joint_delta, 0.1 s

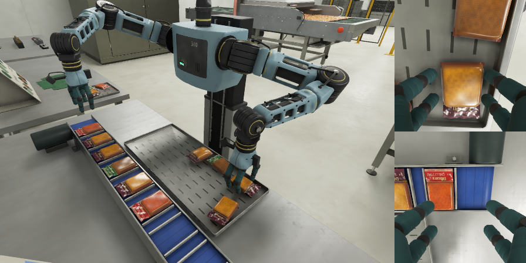R joints 116 30 -120 86 114 -77 136, 526 -152 1013, 0 0 -100, 1 -100 0, 63, tips 19 -40 131, 19 40 131, -19 40 131, -19 -39 131. L joints 107 123 -125 135 69 -83 21, 246 420 866, -2 0 -100, -100 -8 2, 57, tips 19 37 131, 19 -37 131, -19 -37 131, -19 37 131. Torso joints 704. Base. Camera 695 732 1388, -54 -65 -54, -77 64 1

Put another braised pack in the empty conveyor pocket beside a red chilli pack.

R500500500500500500500501t500500500i500501500m500501500r500499500 L499500499499499502500499i500500500m500500500r500499500 B500500500
